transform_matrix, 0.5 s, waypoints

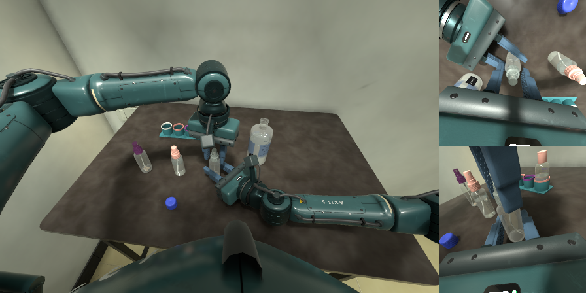R 426 55 35, 64 74 -21, 76 -65 0, 31. L 420 48 90, 0 0 -100, 24 97 0, 33. Base. Head 5 45. Camera 110 7 440, 70 6 -71, 9 -100 0
right matrix: 0.136 0.760 0.635 0.426 0.155 -0.649 0.744 0.055 0.978 -0.003 -0.206 0.035; gripper: 0.031
left matrix: -0.970 0.243 -0.001 0.420 0.243 0.970 0.003 0.048 0.002 0.002 -1.000 0.090; gripper: 0.033
base: 0.000 0.000 0.000
head: 0.088 0.786

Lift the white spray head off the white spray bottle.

right matrix: 0.138 0.760 0.635 0.426 0.154 -0.650 0.744 0.055 0.978 -0.005 -0.207 0.035; gripper: 0.000
left matrix: -0.584 0.812 0.000 0.420 0.812 0.584 0.003 0.049 0.003 0.002 -1.000 0.090; gripper: 0.000
